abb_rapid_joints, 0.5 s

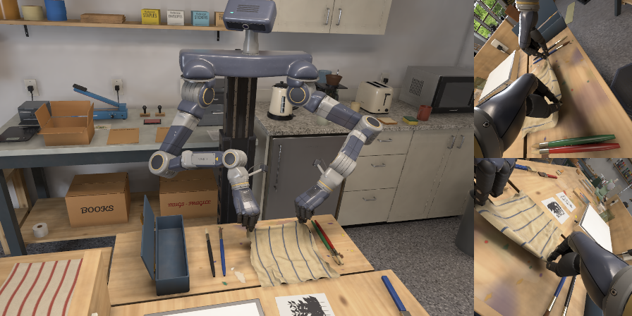R joints 47 35 -88 107 12 -75 40, 465 -78 77, 2 0 -100, 98 19 2, 0, tips 14 38 125, 19 50 126, 7 45 63, -10 43 56, -22 42 51. L joints 52 67 -98 90 95 -55 -50, 456 116 82, 0 0 -100, -17 99 0, 0, tips 15 -39 125, 17 -53 126, 6 -45 62, -10 -43 56, -22 -42 51. Torso joints 671. Base. Camera 1336 -342 777, -87 21 -44, 21 98 5
T_ROB_R: MoveAbsJ [46.6,34.8,-88.2,107.0,11.6,-75.5,40.5], vmax, fine, tool0;
T_ROB_R: g_MoveTo 0.0;
T_ROB_R: Set_thumb [14.2,38.1,125.1];
T_ROB_R: Set_index [18.5,50.4,125.5];
T_ROB_R: Set_middle [6.6,44.8,62.7];
T_ROB_R: Set_ring [-10.0,43.1,55.8];
T_ROB_R: Set_little [-21.9,41.8,50.5];
T_ROB_L: MoveAbsJ [51.7,67.4,-98.4,89.7,94.7,-55.0,-49.7], vmax, fine, tool0;
T_ROB_L: g_MoveTo 0.0;
T_ROB_L: Set_thumb [15.4,-38.9,125.3];
T_ROB_L: Set_index [17.4,-52.6,126.0];
T_ROB_L: Set_middle [6.5,-45.4,62.5];
T_ROB_L: Set_ring [-10.4,-43.1,55.7];
T_ROB_L: Set_little [-22.0,-42.0,50.8];
Set_torso [670.9];
Set_base [0.0,0.0,0.0];

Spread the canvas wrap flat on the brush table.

T_ROB_R: MoveAbsJ [62.7,29.3,-108.2,109.6,2.4,-70.1,43.7], vmax, fine, tool0;
T_ROB_R: Set_thumb [16.5,53.5,120.0];
T_ROB_R: Set_index [19.2,37.3,119.6];
T_ROB_R: Set_middle [6.6,44.6,63.3];
T_ROB_R: Set_ring [-10.2,43.4,55.6];
T_ROB_R: Set_little [-21.3,41.3,50.9];
T_ROB_L: MoveAbsJ [59.1,61.9,-107.5,95.7,87.2,-49.5,-49.1], vmax, fine, tool0;
T_ROB_L: Set_thumb [16.7,-54.5,119.5];
T_ROB_L: Set_index [19.2,-37.9,120.3];
T_ROB_L: Set_middle [6.5,-44.6,63.1];
T_ROB_L: Set_ring [-10.7,-43.4,55.6];
T_ROB_L: Set_little [-21.2,-41.3,51.7];
Set_base [0.0,0.1,0.0];
